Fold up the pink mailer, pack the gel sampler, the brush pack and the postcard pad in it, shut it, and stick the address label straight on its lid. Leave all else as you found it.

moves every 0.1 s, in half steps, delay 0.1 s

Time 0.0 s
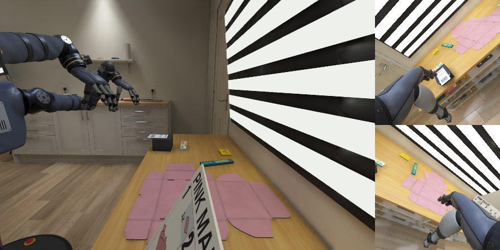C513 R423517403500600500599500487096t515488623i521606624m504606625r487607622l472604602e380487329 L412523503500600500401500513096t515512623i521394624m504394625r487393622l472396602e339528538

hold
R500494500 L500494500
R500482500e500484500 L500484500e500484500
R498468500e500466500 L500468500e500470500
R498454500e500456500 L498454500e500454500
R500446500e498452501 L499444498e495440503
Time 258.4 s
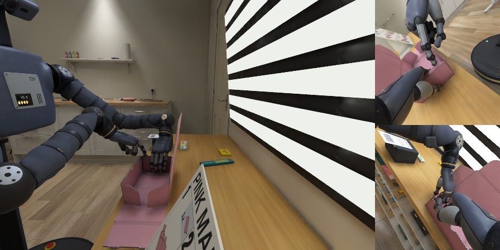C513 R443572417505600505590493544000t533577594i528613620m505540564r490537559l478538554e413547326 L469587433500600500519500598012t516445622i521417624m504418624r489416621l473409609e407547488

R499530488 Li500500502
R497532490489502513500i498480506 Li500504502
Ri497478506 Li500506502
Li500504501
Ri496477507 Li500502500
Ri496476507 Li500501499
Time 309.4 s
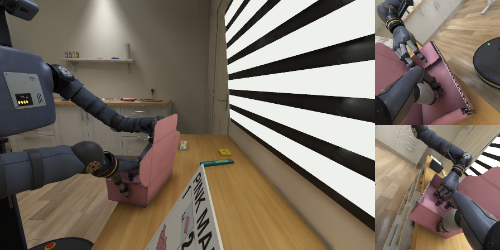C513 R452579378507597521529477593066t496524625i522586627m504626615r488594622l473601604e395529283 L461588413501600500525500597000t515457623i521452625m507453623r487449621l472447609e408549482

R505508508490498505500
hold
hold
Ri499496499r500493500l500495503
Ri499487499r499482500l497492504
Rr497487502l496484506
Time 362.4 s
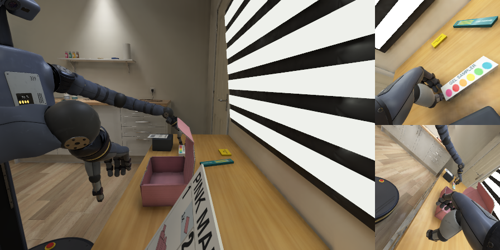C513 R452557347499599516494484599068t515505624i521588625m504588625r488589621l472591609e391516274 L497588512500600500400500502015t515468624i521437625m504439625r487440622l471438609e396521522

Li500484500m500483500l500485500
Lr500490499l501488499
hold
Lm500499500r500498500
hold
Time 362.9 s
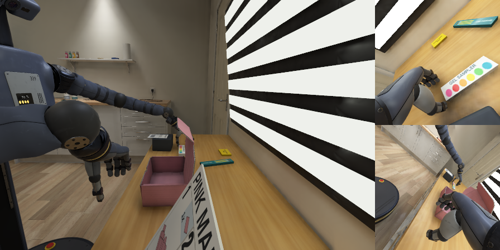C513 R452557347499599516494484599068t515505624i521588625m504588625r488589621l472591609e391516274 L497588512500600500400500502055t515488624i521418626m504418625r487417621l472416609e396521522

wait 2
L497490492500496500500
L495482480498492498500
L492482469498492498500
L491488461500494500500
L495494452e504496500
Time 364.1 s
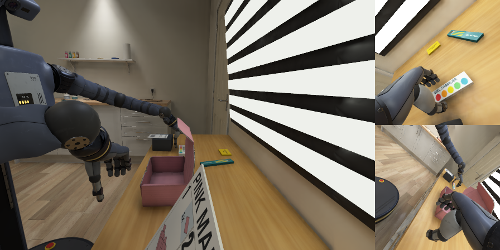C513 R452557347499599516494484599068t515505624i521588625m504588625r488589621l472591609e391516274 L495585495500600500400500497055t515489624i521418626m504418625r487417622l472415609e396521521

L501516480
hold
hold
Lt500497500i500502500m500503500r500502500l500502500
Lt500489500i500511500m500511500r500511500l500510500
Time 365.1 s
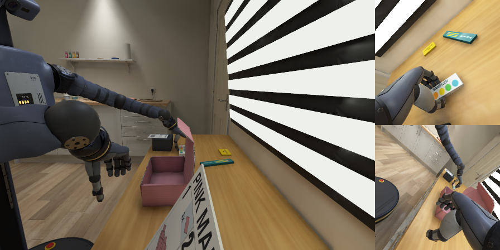C513 R452557347499599516494484599068t515505624i521588625m504588625r488589621l472591609e391516274 L495588491500600500400500497037t515479624i521427626m504426625r487427622l473424609e397523520

Lt502474493i499515496m500507498
Lt503469490i499517495m500508497r500505500l500505500
L500500500t502475492i499515496m500507498r500505499
Lt501479494i500514497m501508498l500505500
Lt501483496i500512498m501506499
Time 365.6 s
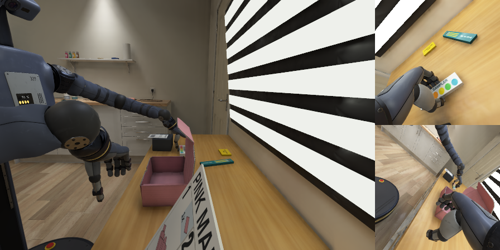C513 R452557347499599516494484599068t515505624i521588625m504588625r488589621l472591609e391516274 L495588491500600500400500497030t516475624i521430625m504429625r487430622l473431609e397523520

Lt500487497i500509498m500504499
Lt499492499i500506499m500502500r500502499
L498486500t499495499i500505499m500501500r500501500
L498470498t499497499i500503499
L500458498t499497499r501500500
L500458498t499497500i500502500m500500499
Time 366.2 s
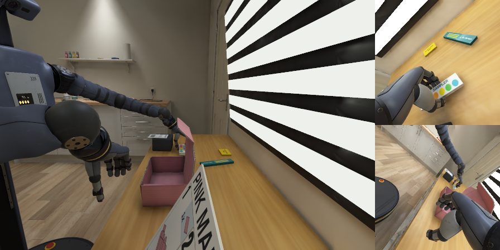C513 R452557347499599516494484599068t515505624i521588625m504588625r488589621l472591609e391516274 L495584490500600500400500497033t515478624i521430625m504430625r487430622l473433609e397521521

L500472498
Lt500491498i500504499m500501499r500501500
Lt500493498i500504499m500501500
Lm500502500l500502500
Li500505499m500503500
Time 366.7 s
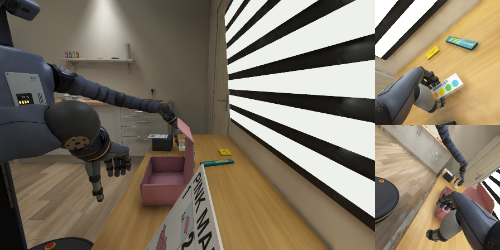C513 R452557347499599516494484599068t515505624i521588625m504588625r488589621l472591609e391516274 L495579490500600500400500497032t515477624i521430625m504429625r488429622l473433609e397520521

Lt500489498i500507499m500504500r500502499l500501500
Lt501486497i500508498
Li500507499
Lt500489498i500506499r500501500
Lt500492499i500505499m500502499
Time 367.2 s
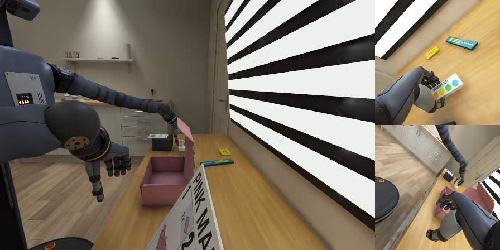C513 R452557347499599516494484599068t515505624i521588625m504588625r488589621l472591609e391516274 L495579490500600500400500497031t515477624i521431625m504430625r488430621l473434609e397520521

Lt500494499i500504499m500501499
L498498500t500495499i500503499r500501500
L496484496t500496500m500501500
L491466489500500498500
L489452483500500494500t500493499
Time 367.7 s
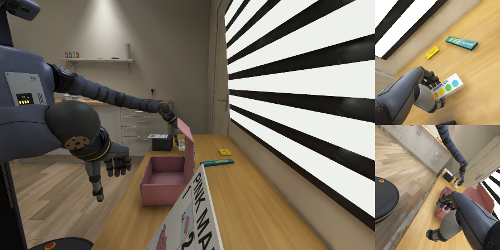C513 R452557347499599516494484599068t515505624i521588625m504588625r488589621l472591609e391516274 L494577490500600500400500497033t515478624i521430625m504430625r488430622l473434609e396519522

L486450479500500494500t500494499
L486456475500500494500t500495499
L484466471502500494500t500496499i500502500m500501500
L479474463502500494500t500497499e494490506
L475480456500498494500
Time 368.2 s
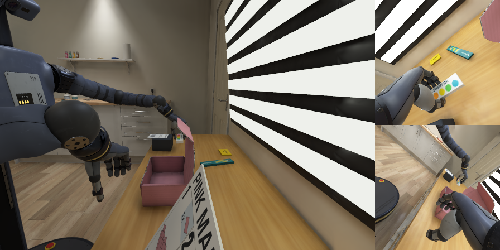C513 R452557347499599516494484599068t515505624i521588625m504588625r488589621l472591609e391516274 L491566484506600500400506497033t515478624i522430625m504430625r488430622l473434609e394517524

L470484448499498492500
L466488440499500492500t501496500
L467490434500500494500t501494500i499503500
L469492428500498494500t501494499
L476494424502498494500t500496499
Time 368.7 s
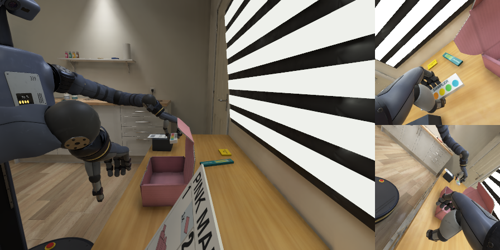C513 R452557347499599516494484599068t515505624i521588625m504588625r488589621l472591609e391516274 L482562468513599500401513496033t515478625i521430626m504430626r488430622l473434609e394519523

L485496425502500496500i500503499
L495498424500500498500i500502499e541518463
L498500424t500497500
L502498420500500502500
L502500418500500504500
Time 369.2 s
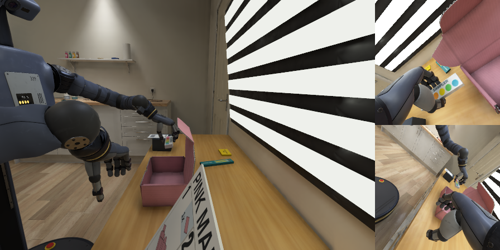C513 R452557347499599516494484599068t515505624i521588625m504588625r488589621l472591609e391516274 L479561449516599500401516495033t515478624i521430626m504430626r488430622l473434609e402524515

L502502416
L500502416500500502500e548512436
Re502494498 L500500420500498502500
L502500422500498502500t500497500
L500500424498500502500
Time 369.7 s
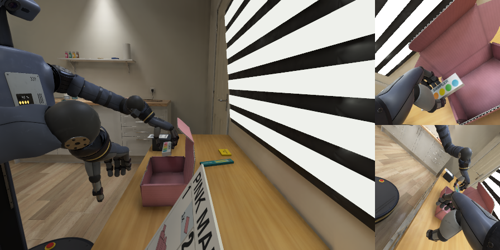C513 R452557347499599516494484599068t515505624i521588625m504588625r488589621l472591609e391516274 L479562427514599501401514494033t515478625i521430625m504430626r488430622l473434609e415528498

L501500428498500502500
L500504438500500504500t500498499
L502508444500500506500
L506520447499500510500e516500449
L512538451499500514500
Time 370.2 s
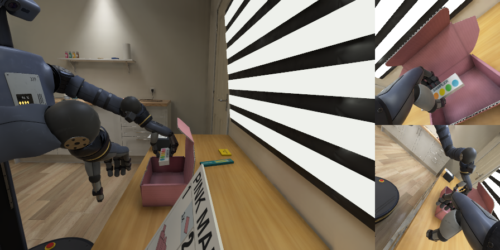C513 R452557347499599516494484599068t515505624i521588625m504588625r488589621l472591609e391515274 L480563407509600500401509494034t515479624i521430625m504430626r488430622l473434609e423531479

L512548465499500514500t500495500i500502500
L505554480499500510500t500492499i500503500r500501500
L501552492498500504500
L500550500498500502500t499495499
L500548502t499496499
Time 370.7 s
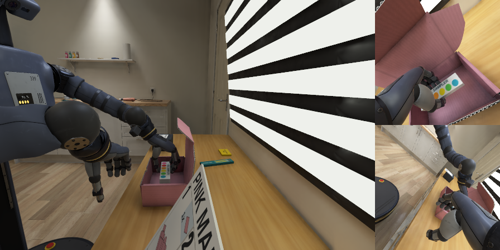C513 R452557347499599516494484599068t515505624i521588625m504588625r488589621l472591609e391515274 L481575400500600500400500493032t515477625i521430626m504430626r488430622l473434609e423534472

L500546500t499497499e494512498
L500532500i500502499
Lt500497500
hold
Li500502500
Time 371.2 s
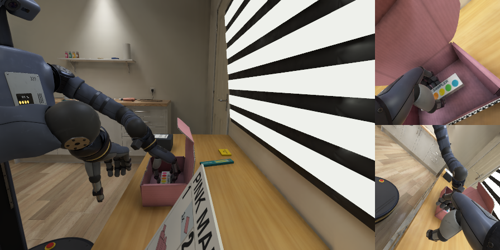C513 R452557347499599516494484599068t515505624i521588625m504588625r488589621l472591609e391515274 L481585400499600499400499493033t515478624i521430625m504430626r488430622l473434609e421537472

hold
L502502500
L504508500
L506510500502500498500
L506510500
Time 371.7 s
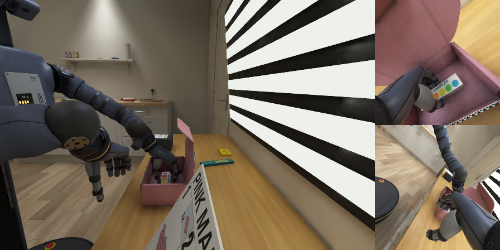C513 R452557347499599516494484599068t515505624i521588625m504588625r488589621l472591609e391515274 L482586400499600499400499493033t515479625i521430626m504430626r488430622l473434609e421537472

L506506500t500497500
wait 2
Lt500497500
Lt500499500i500501500
Lt500501500i500499500m500499500r500499500
Lt500502500i500498500m500498500r500498500l500498500
Lt500503500i500496500m500496500r500496500l500496500
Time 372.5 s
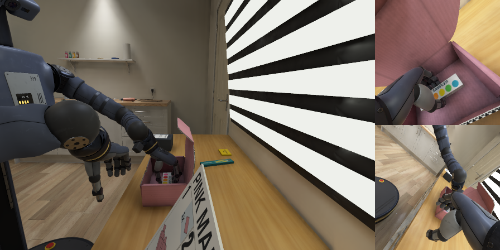C513 R452557347499599516494484599068t515505624i521588625m504588625r488589621l472591609e391515274 L483587400500600500400500493035t515480625i521430626m504430626r488430622l473434609e421538471

Lt500504500i500495500m500495500r500495500l500495500
Lt500506500i500491500m500492500r500491500l500487500
Lt500504499l500488500
Li500496500
hold
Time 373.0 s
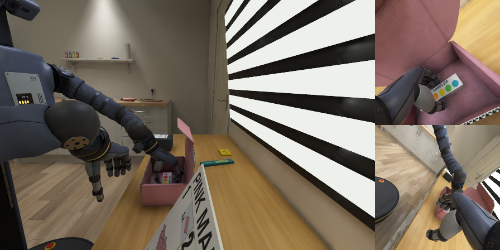C513 R452557347499599516494484599068t515505624i521588625m504588625r488589621l472591609e391515274 L483587400500600500400500493050t514486625i521421626m504421626r488420622l473419609e421538471

Lt501500500l500499500
L500482500
L500460500
L500442502t500499500
L496436504498500498500
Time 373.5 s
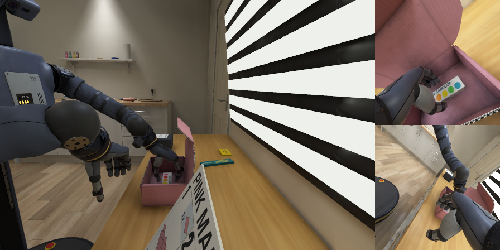C513 R452557347499599516494484599068t515505624i521588625m504588625r488589621l472591609e391515274 L483580400500600500400500493050t515486624i521421626m504420626r488420622l473418609e422535472

L493430515500504494500
L486428529501510490500e503472548
L483440543501518490500
L484462551499524492500
L484478559500528496500
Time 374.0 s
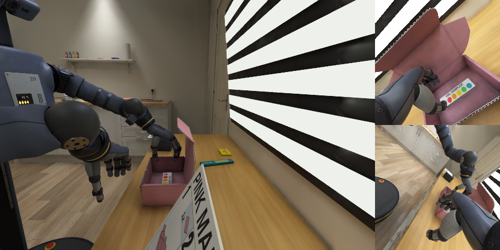C513 R452557347499599516494484599068t515505624i521588625m504588625r488589621l472591609e391516274 L480564407508600500400508503050t515486624i521421626m504420626r488420622l473418609e423530481

L485486567500532498500
L485490575500536498500
L486494581498536500500e447468596
L488496585498536500500
L490496585500536500500
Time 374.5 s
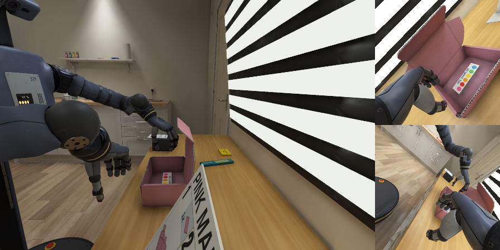C513 R452557347499599516494484599068t515505624i521588625m504588625r488589621l472591609e391515274 L477561427509600496406510534050t515486624i521421626m504420626r488420622l473418609e412525505

L492498579500536500500
L497498572500536500500
L499498568500536502500
L501498564500536502500
L502500560502534502500
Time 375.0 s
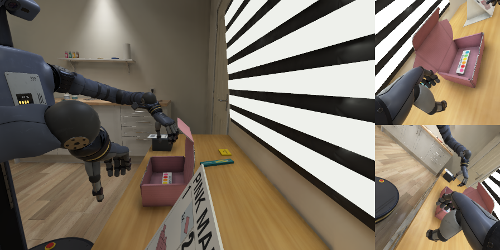C513 R452557347499599516494484599068t515505624i521588625m504588625r488589621l472591609e391515274 L475561447507600494423509563050t515486624i521421626m504420626r488420622l473418609e399516522

L504500556502534502500
L506500552502532502500
L505502548502530502500
L505502544502530502500
L507502538502528502500
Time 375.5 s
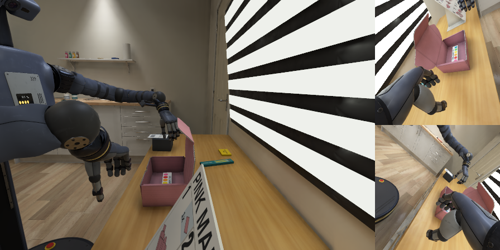C513 R452557347499599516494484599068t515505624i521588625m504588625r488589621l472591609e391515274 L477561461504600494444507583050t515486624i521421626m504420626r488420622l473418609e395513525

L508500533502524502500
L508500529502522502500
L505500520502516500500
hold
hold
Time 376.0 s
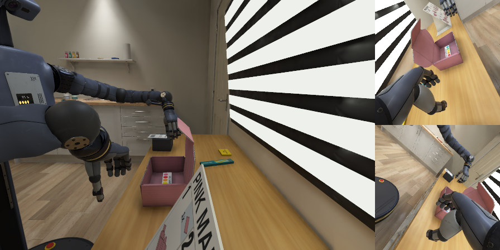C513 R452557347499599516494484599068t515505624i521588625m504588625r488589621l472591609e391515274 L479561469502600495461506592050t515486624i521421626m504420626r488420622l473418609e398514523

hold
hold
B502500500
B512500500
B527500500
B541500501
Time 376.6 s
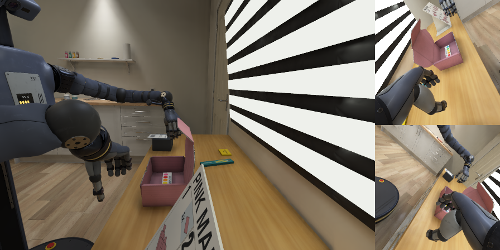C513 R454556347500599516494484599068t515505624i521588625m504588625r488589621l472591609e396515274 L481560468503600495462506592050t515486624i521421626m504420626r488420622l473418609e404514523

B550500502
B553500501
B549500501
B538500501
B522500501
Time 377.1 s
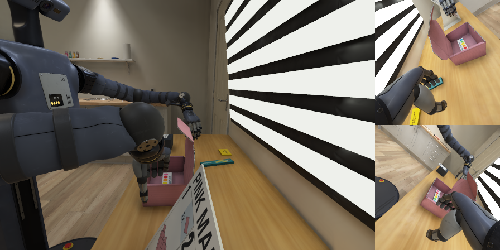C513 R481557347499599516494484599068t515505624i521588625m504588625r488589621l472591609e421515274 L508561468502600495461505592050t515486624i521421626m504420626r488420622l473418609e429514523

hold
hold
hold
hold
hold
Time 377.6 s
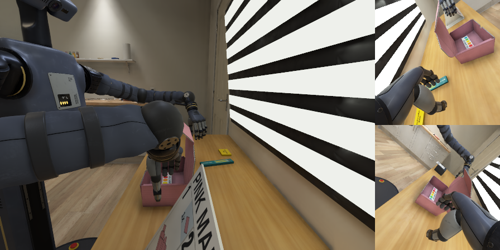C513 R484556347499599516494484599068t515505624i521588625m504588625r488589621l472591609e423515274 L510561469502600495461506592050t515486624i521421626m504420626r488420622l473418609e430514523

hold
hold
hold
hold
hold
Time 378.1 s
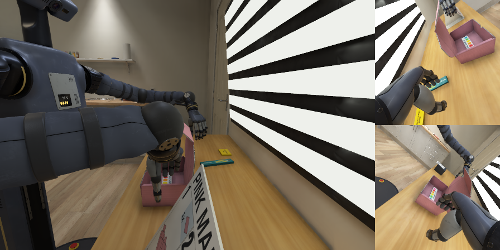C513 R484557347499599516494484599068t515505624i521588625m504588625r488589621l472591609e423515274 L511561469502600495461506592050t515486624i521421626m504420626r488420622l473418609e430514523

L515504489500502500500
L529506480502504500500
L538510473502504502500
L542514473502504502500
L544520471502506500500
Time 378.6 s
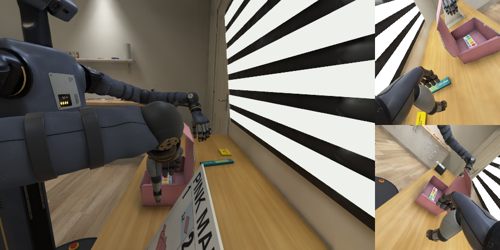C513 R484557347499599516494484599068t515505624i521588625m504588625r488589621l472591609e423515274 L516562465501600495463505593050t515486624i521421626m504420626r488420622l473418609e436515518

L546522471502506500500
L546526473502506500500
L544530475502506500500
L542534477504506500500
L540536477504504500500
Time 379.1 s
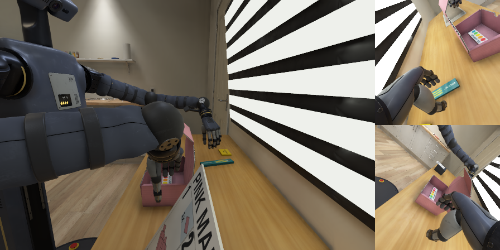C513 R484557347499599516494484599068t515505624i521588625m504588625r488589621l472591609e423515274 L528569457500600497468503595050t515486624i521421626m504420626r488420622l473418609e448518504

L537540479
L533544484502502500500
L523546488502502500500
L514546493502502500500
L506544498
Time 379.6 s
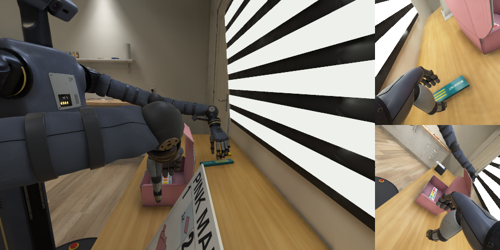C513 R484557347499599516494484599068t515505624i521588625m504588625r488589621l472591609e423515274 L537580452499600499471501596050t515486624i521421626m504420626r488420622l473418609e457520487

L502538500
L500522500
hold
hold
hold
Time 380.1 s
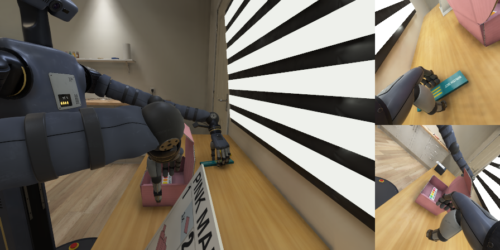C513 R484557347499599516494484599068t515505624i521588625m504588625r488589621l472591609e423515274 L538588452499600499472500596050t515486624i521421626m504420626r488420622l473418609e459522481

Lt500496500i500505500m500505500r500504500l500503500
Lt500495500r500505500l500509500
Lt500495500i500506500m500506500r500505500
Lt500496500i500506500m500506500r500506500l500503500
Lt500496500r500505500l500502500
Lt500496500
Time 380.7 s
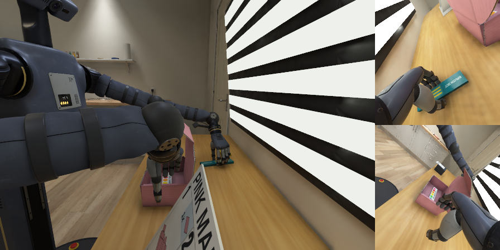C513 R484557347499599516494484599068t515505624i521588625m504588625r488589621l472591609e423515274 L538588452500600500472500596038t515481624i521427626m504427626r488426622l473426609e459522481

Lt500496499i500503499m500502499
Lt501488497i500508498m500504498r500507500l500507500
Lt501482495i500511497m500505498
Lt501484496i500509498r500505499
Li500510498m500504499r500504499
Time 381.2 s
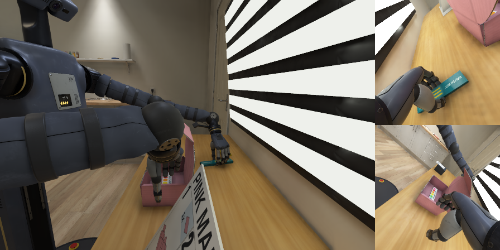C513 R484557347499599516494484599068t515505624i521588625m504588625r488589621l472591609e423515274 L538588452500600500472500596031t516477624i521431625m504431625r487432623l473433610e459522481

hold
Lt499486497i499509498r500503499
Lt499487497i499508498
Lt498489498i500507499m501502500
L500496500t498492499i500505499m501501500r501502499
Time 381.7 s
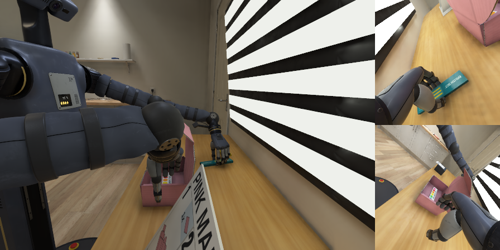C513 R484557347499599516494484599068t515505624i521588625m504588625r488589621l472591609e423515274 L538588452500600500472500596031t516477624i521431625m504431625r487432622l473434610e459522482

L500480502t498493499i500504499
L498460504t498495499i500503499m500501500r500501499
L497452510500494500500t499496499i500502499m499500500e487482547
L491456517500488500500t499497499i500502500r500500499
L480458528500482500500i500501500
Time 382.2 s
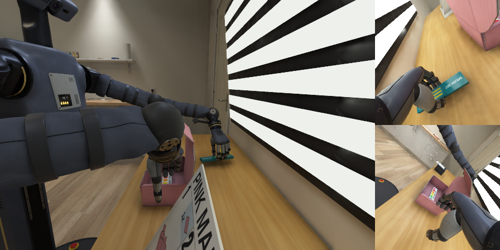C513 R484557347499599516494484599068t515505624i521588625m504588625r488589621l472591609e423516274 L538580454500600500469500595033t515479624i521431625m504431625r487432621l473434610e456519491

L471458536500478500500t500493499i500503500m500501500
L459462541500474500500t500490499i500505499r500499500
L455466539500474500500m501502500
L454472531500474500500i500506499m501503500l500501500
L457476521498472500500t500493499i500505499
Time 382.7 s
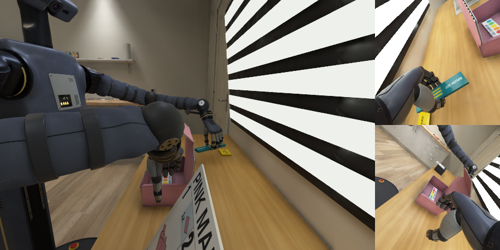C513 R484557347499599516494484599068t515505624i521588625m504588625r488589621l472591609e423516274 L529571463500600501451500587032t515478624i521431626m504430626r487430621l473434610e445517508

L457480515498470500500t500495499i500504499m500502499
L457484513500470500500t500496499i500503499
L455484511500470502500t501497499
L455486511498470502500i500502500r500499500
L453486509500470500500t501497500m500501500
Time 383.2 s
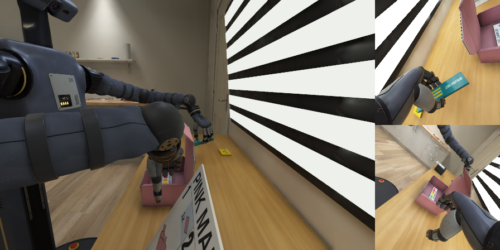C513 R484557347499599516494484599068t515505624i521588625m504588625r488589621l472591609e423516274 L516565467500600500427500568033t515479624i521431625m504431625r487430621l473435610e430513524

L450488508500468500500t501493500i500503500
L448490506500468502500t500492499i500505499m500502500
L448492504500468502500t500493499i500504499l500501500
L446492502500466500500t500495499
L442492496498466500500t501496499e463482519
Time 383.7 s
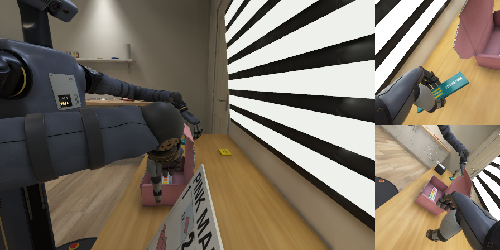C513 R484557347499599516494484599068t515505624i521588625m504588625r488589621l472591609e423516274 L504562469500600500412500547032t515478625i521431626m504430626r487429621l473435610e420510530

L433496485498466500500t501497499i500503499
L428496471500466502500
L429498457500468502500
L436498448500468500500t500497500r500499500
L454500443500474500500t500496500
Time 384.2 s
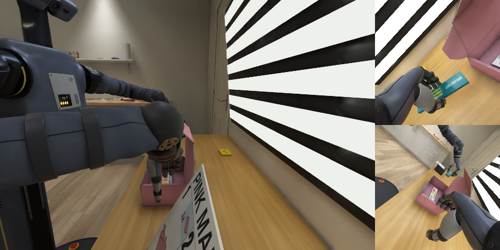C513 R484557347499599516494484599068t515505624i521588625m504588625r488589621l472591609e423515274 L486561464500600500402500517033t515479624i521432625m504431626r487429621l473436609e413508533

L470500440500480502500t500495500
L481502429500488502500
L486502421t501496499
L490502417500498502500e576536438
L494500416
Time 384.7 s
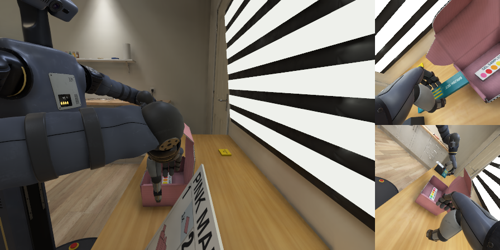C513 R484557347499599516494484599068t515505624i521588625m504588625r488589621l472591609e423515274 L478561446501600500400501501032t515479625i521432625m504431626r487428621l473436609e427518524

L496500418500498500500t500497500i499502500
L498502422t500496500
L503504428
L505504431
L507506435e539512435
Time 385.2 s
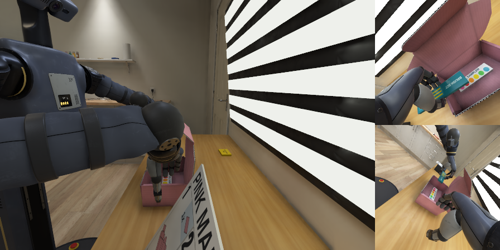C513 R484557347499599516494484599068t515505624i521588625m504588625r488589621l472591609e423516274 L477562425500600500400500500033t516479625i521431626m504431626r487428621l473436609e444527505

L512508437
L512506441t499497500
L510508445
L512508449m500501500
L513506455t500497499
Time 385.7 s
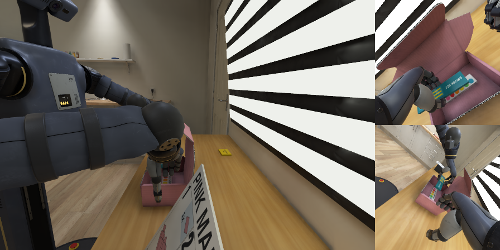C513 R484557347499599516494484599068t515505624i521588625m504588625r488589621l472591609e423515274 L480564407500600500400500500033t515480625i521431626m504431626r487428621l473436609e453531485

L508502473
Lm500501499
hold
hold
hold
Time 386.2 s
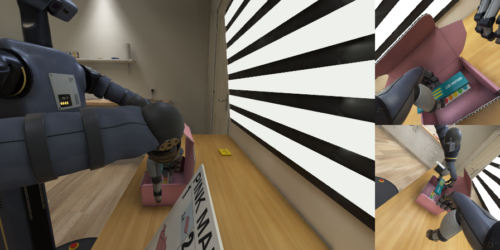C513 R484557347499599516494484599068t515505624i521588625m504588625r488589621l472591609e423515274 L481564402500600500400500500033t515480624i521431626m504431625r487428621l473436609e454531482

L502508498500498500500
L504516496500496500500
L504522496500496500500e500502494
L504522496500496500500
L506524496500496500500
